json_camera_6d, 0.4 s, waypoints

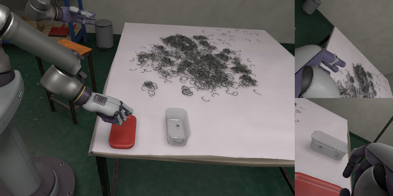R -107 84 751, 19 68 71, 96 0 -26, 3, tips 17 33 112, 25 69 114, 5 36 98, -11 30 88. L -267 -400 1016, 97 9 23, 19 33 -92, 106, tips 17 12 136, 28 -115 137, 5 -116 138, -18 -116 134. Camera 635, 5 -78 -63
{"right": {"position": [-0.107, 0.084, 0.751], "rotation": [0.181, -0.733, 0.656, 0.964, 0.001, -0.265], "gripper": 0.003, "thumb": [0.017, 0.033, 0.112], "index": [0.025, 0.069, 0.114], "middle": [0.005, 0.036, 0.098], "ring": [-0.011, 0.030, 0.088]}, "left": {"position": [-0.267, -0.400, 1.016], "rotation": [0.156, -0.941, -0.300, 0.193, 0.327, -0.925], "gripper": 0.106, "thumb": [0.017, 0.012, 0.136], "index": [0.028, -0.115, 0.137], "middle": [0.005, -0.116, 0.138], "ring": [-0.018, -0.116, 0.134]}}

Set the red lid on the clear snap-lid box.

{"right": {"position": [-0.131, 0.086, 0.748], "rotation": [0.124, -0.724, 0.679, 0.979, -0.023, -0.203], "gripper": 0.004, "thumb": [0.017, 0.033, 0.112], "index": [0.025, 0.069, 0.115], "middle": [0.005, 0.036, 0.097], "ring": [-0.011, 0.030, 0.088]}, "left": {"position": [-0.267, -0.400, 1.016], "rotation": [0.156, -0.941, -0.300, 0.195, 0.327, -0.925], "gripper": 0.106, "thumb": [0.017, 0.012, 0.136], "index": [0.028, -0.115, 0.137], "middle": [0.006, -0.116, 0.138], "ring": [-0.018, -0.116, 0.134]}}
